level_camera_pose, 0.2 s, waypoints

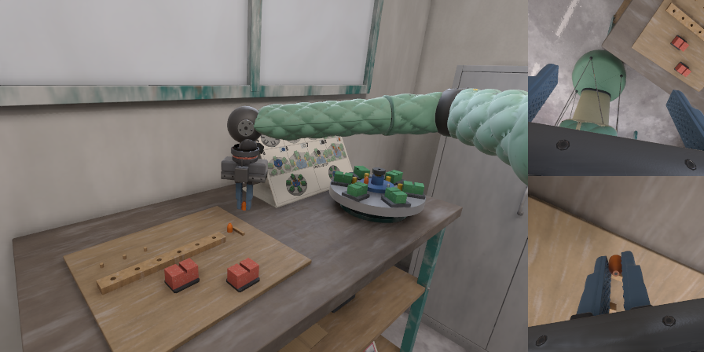R -40 334 717, 0 100 1, 99 0 -15, 13. L -283 -130 251, 0 100 0, 46 0 89, 110. Camera 401, 1 33 94, 100 -4 0
R490583429500600501599500485013 L429468313500600500546500589110

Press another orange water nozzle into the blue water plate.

R503578433500600500600500496006 L430467313500600500546500589110
